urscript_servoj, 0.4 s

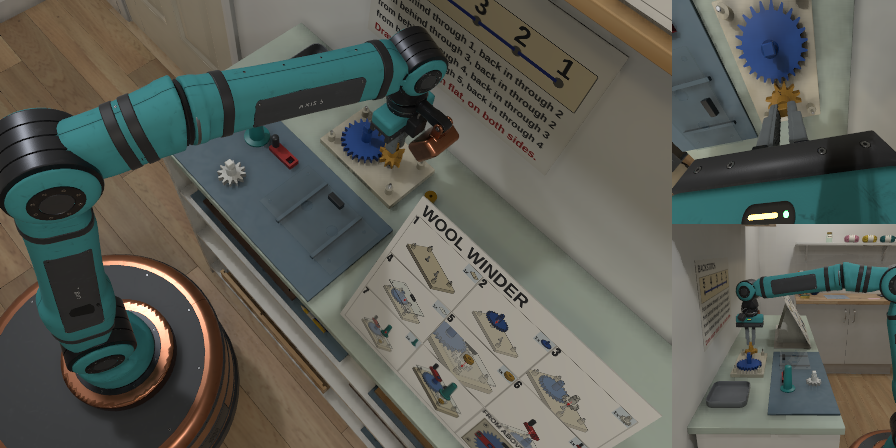R joints -9 8 92 0 80 74, 731 109 95, 0 0 -100, 91 42 0, 12. Base. Camera 410 -445 1001, 16 41 -90, 96 -28 4
servoj([-0.1624, 0.1400, 1.6044, -0.0018, 1.3922, 1.2961])
rq_move(228)
set_base([0.000, 0.000, 0.0000])

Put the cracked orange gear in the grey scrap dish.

servoj([-0.2485, 0.1262, 1.5418, -0.0011, 1.4700, 1.3819])
rq_move(255)
set_base([0.000, 0.000, -0.0003])
